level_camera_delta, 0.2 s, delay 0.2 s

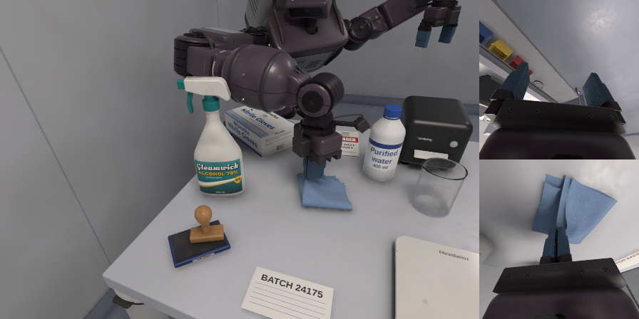R 137 370 502, 0 100 -1, 42 -1 -91, 2. L 634 228 1002, 0 100 0, 94 0 35, 94. Camera 422, -4 55 84, 100 7 0

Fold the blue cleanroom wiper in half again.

R487502511501476501502 L500500500
